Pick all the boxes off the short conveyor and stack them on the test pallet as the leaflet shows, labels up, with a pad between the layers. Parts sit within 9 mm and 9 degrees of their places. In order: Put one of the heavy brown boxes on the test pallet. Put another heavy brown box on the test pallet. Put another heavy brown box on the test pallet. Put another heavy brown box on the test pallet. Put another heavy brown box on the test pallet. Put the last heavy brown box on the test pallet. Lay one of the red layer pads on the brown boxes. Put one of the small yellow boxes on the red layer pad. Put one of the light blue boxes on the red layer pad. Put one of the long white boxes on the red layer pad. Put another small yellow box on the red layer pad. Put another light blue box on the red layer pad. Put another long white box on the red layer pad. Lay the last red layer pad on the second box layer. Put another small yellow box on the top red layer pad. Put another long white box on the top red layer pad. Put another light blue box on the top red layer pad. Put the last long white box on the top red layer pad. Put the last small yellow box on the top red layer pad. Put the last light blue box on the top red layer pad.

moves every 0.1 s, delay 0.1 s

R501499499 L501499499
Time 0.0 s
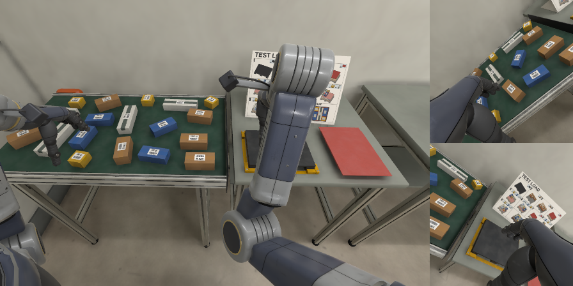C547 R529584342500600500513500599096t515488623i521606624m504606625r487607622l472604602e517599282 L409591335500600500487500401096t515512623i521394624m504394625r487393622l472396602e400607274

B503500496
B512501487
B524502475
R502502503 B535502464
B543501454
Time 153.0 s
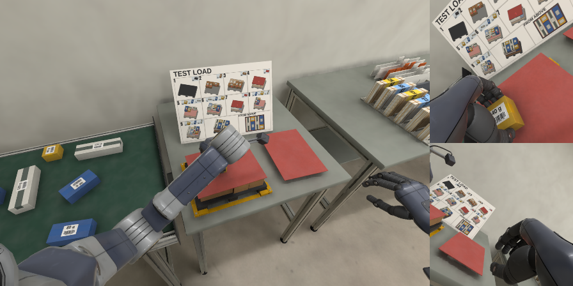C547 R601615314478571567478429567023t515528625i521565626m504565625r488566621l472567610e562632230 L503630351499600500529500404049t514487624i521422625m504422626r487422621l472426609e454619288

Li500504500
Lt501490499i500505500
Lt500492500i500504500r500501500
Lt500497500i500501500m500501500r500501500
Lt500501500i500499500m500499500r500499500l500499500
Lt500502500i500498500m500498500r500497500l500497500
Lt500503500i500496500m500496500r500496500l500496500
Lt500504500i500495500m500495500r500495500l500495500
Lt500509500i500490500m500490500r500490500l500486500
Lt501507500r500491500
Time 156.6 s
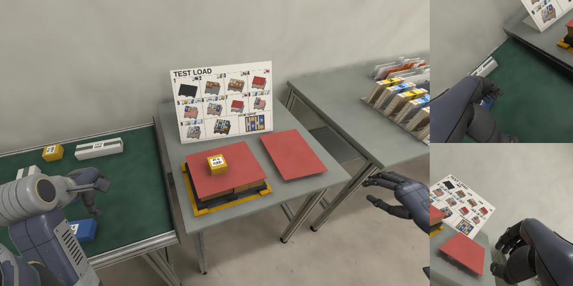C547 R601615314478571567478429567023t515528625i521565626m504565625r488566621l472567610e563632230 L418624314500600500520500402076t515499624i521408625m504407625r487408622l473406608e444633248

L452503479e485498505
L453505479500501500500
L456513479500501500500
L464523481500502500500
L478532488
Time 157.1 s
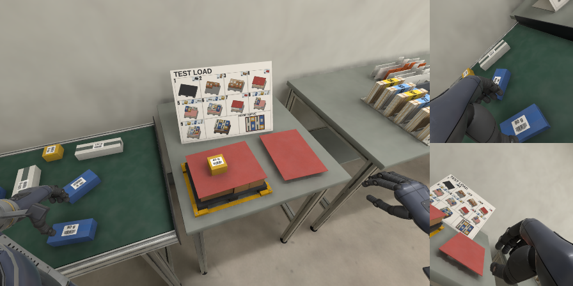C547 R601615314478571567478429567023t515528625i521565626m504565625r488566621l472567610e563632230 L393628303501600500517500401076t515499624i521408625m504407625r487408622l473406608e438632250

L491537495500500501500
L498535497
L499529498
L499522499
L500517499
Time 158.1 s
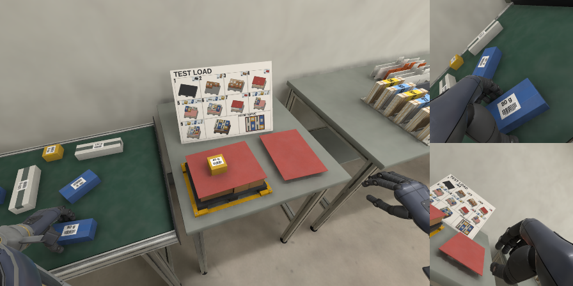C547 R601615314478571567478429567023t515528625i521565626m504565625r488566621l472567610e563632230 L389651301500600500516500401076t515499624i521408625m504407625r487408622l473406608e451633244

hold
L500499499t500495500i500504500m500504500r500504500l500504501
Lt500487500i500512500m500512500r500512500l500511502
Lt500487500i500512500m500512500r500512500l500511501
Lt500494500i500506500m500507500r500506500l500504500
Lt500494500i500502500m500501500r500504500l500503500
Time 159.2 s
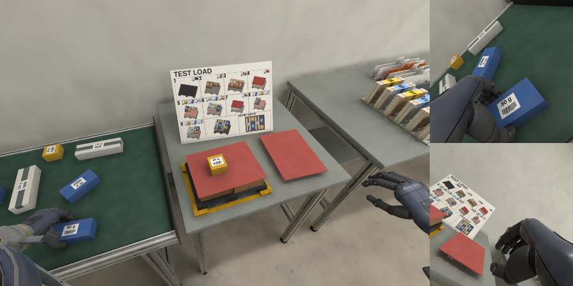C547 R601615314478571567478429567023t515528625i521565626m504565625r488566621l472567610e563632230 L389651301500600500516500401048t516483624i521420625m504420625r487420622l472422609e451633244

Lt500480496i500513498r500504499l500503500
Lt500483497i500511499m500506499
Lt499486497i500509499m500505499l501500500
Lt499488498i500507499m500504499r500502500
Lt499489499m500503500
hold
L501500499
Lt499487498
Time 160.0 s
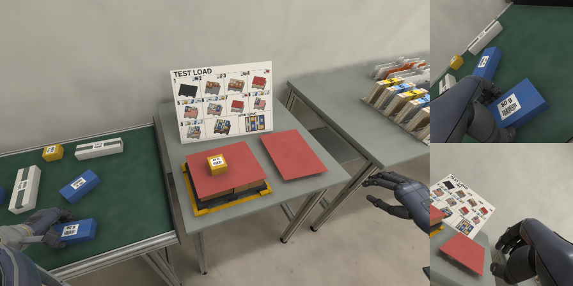C547 R601615314478571567478429567023t515528625i521565626m504565625r488566621l472567610e563632230 L389651301500600500516500401049t516485624i521421625m504421625r487421622l473423609e451633244

hold
Lt499488498m500503499
hold
L500497499
L499493499
L499485499t500486498
L499477499
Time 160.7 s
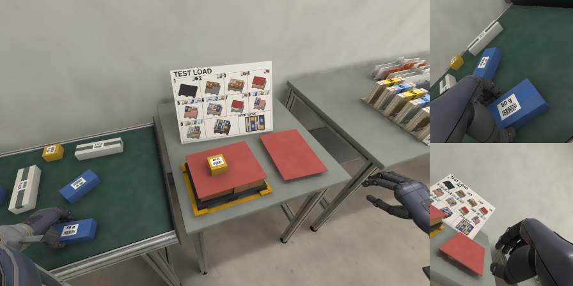C547 R601615314478571567478429567023t515528625i521565626m504565625r488566621l472567610e563632230 L389649301500600500516500401049t515485624i521421625m504421625r487421622l473423609e449633245

L500467501500501500500
L504459503500502500500
L514461508500506500500
L526470515500512499500
L535480520500516499500
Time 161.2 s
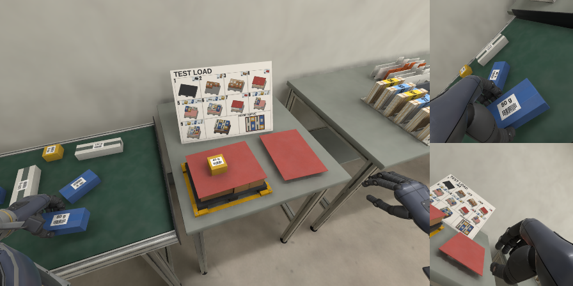C547 R601615314478571567478429567023t515528625i521565626m504565625r488566621l472567610e563632230 L394631304500600500510500400049t515485624i521421625m504420625r487421622l473423609e439632250

L538487522500517500500
L539492523500518500500
L539494523500518499500
L540495523501518499500
L540495523501518500500
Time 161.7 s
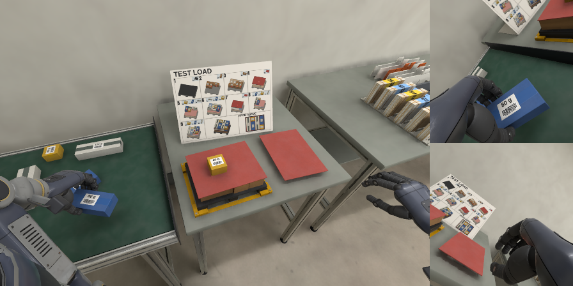C547 R601615314478571567478429567023t515528625i521565626m504565625r488566621l472567610e563632230 L414625317500600499477499403049t515485624i521421625m504420625r487421622l473423609e436631254

L540495523500518500500e490497510
L540496523500518499500
L539496523501517499500
L539495523501517499500
L539494523501518500500
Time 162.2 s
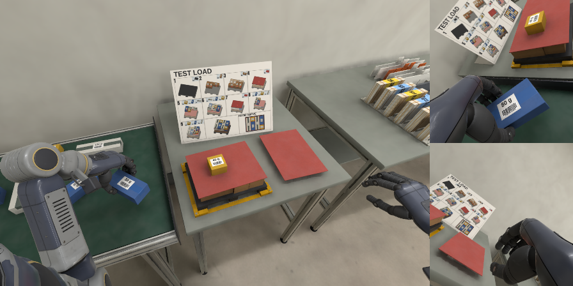C547 R601615314478571567478429567023t515528625i521565626m504565625r488566621l472567610e563632230 L437623330500600499446500416049t515485624i521421625m504420625r487421622l473423609e431629263

L539494523501518500500
L539495522500518499500
L540496522500518499500
L540496523501517500500
L540495522501517500500
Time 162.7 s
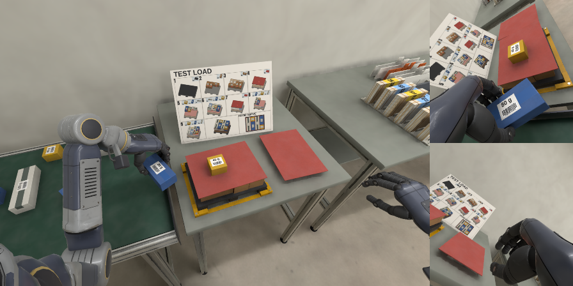C547 R601615314478571567478429567023t515528625i521565626m504565625r488566621l472567610e563632230 L456621341500600499423499437049t515485624i521421625m504420625r487421622l473423609e429624275

L538494521501517499500
L535495519500516499500
L531499518501514499500
L525505515501512499500
L517512510501508500500
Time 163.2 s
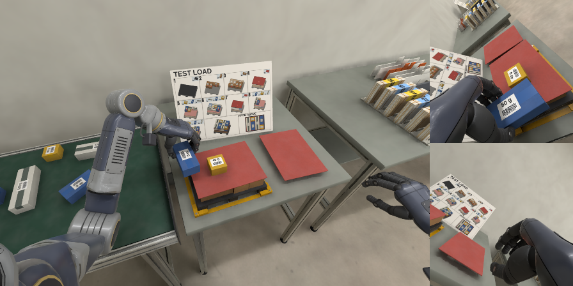C547 R601615314478571567478429567023t515528625i521565626m504565625r488566621l472567610e562632229 L476620352500600499407499463049t515485624i521421625m504420625r487421622l473423609e431615290

L508516504501504500500
L502515500
L499509500
L499504500
L499501499
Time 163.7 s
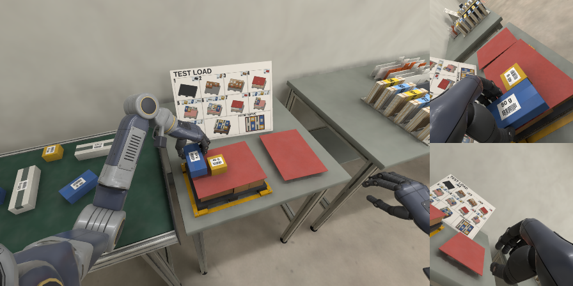C547 R601615314478571567478429567023t515528625i521565626m504565625r488566621l472567610e562632229 L481627356500600500404500471049t515485624i521421625m504420625r487421622l473423609e433616290

hold
hold
hold
L502502499
L505506499
L505508499
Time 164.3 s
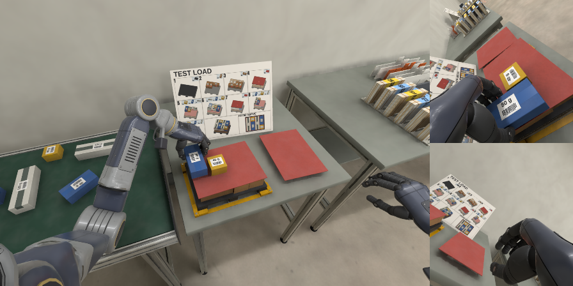C547 R601615314478571567478429567023t515528625i521565626m504565625r488566621l472567610e562632229 L482628356500600500404500471049t515485624i521421625m504420625r487421622l473423609e433616290

L504507499
L502505499
L500503499
hold
hold
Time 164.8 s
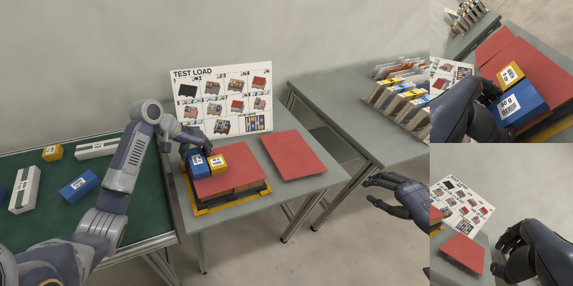C547 R601615314478571567478429567023t515528625i521565626m504565625r488566621l472567610e562632230 L483631356500600500404500470049t515485624i521421625m504421625r487421622l472423609e434617289

L500501499t500490499i500505500l499500500
Lt500497500i500502500m500501500r500501500l499500500
Lt500501500i500499500m500499500r500499500l500499500
Lt500502500i500498500m500498500r500497500l501498500
Lt500503500i500496500m500496500r500496500l501496500
L499500499t500504500i500496500m500495500r500495500l501495500
Lt500509500i500492500m500492500r500492500l501490500
Li500494500l500492500
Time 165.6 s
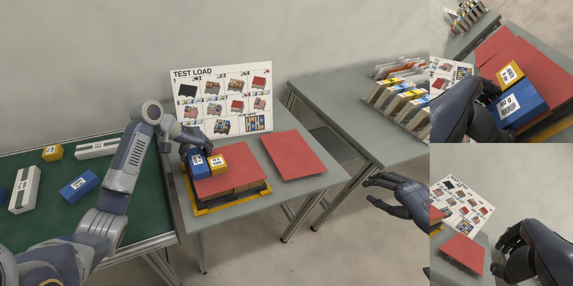C547 R601615314478571567478429567023t515528625i521565626m504565625r488566621l472567610e562632229 L483631356500600500404500471061t515491624i521415625m504414625r487414622l473415609e434617289

Lt500505500
Ll500497499
Ll500498499
hold
hold
L500495499t500503500i500497500m500497500r500497500l499495498
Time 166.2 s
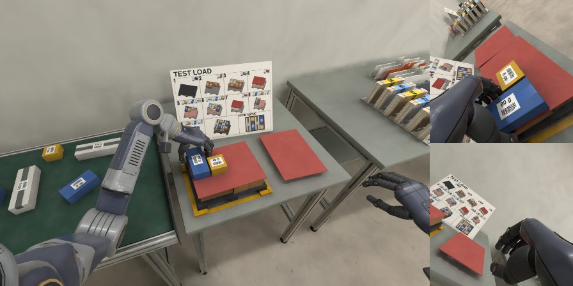C547 R601615314478571567478429567023t515528625i521565626m504565625r488566621l472567610e562632229 L483631356500600500404500471070t515496624i521411625m504411625r487411622l473412609e434617289

L500489499l499494498
L499480499
L496475500500498500500
L485478503500493500500
L472485506500488500500
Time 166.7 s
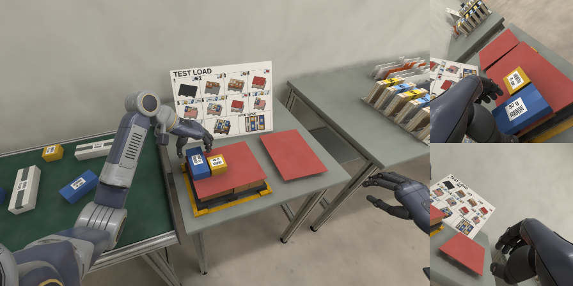C547 R601616314478571567478429567023t515528625i521565626m504565625r488566621l472567610e562632229 L480622356500600500406500466076t515498624i521408625m504408625r487408622l473407608e433614292

L463493508500484500500
L459499509500483500500
L459503511499483500500
L460502512500483500500e487500494
L460502512500483500500
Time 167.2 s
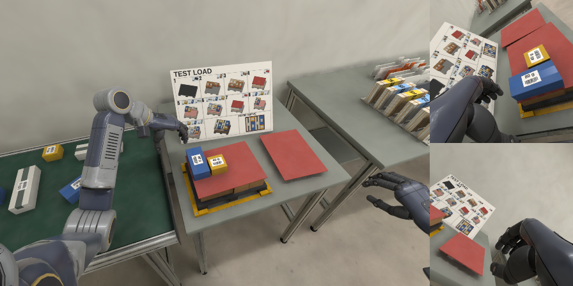C547 R601615314478571567478429567023t515528625i521565626m504565625r488566621l472567610e562632229 L460621362500600500421500439076t515499624i521408625m504408625r487408622l473407608e427615289

L459502511500482500500
L460502511500482500500
L462502511500483501500
L462501512500483501500
L461501511500483501500
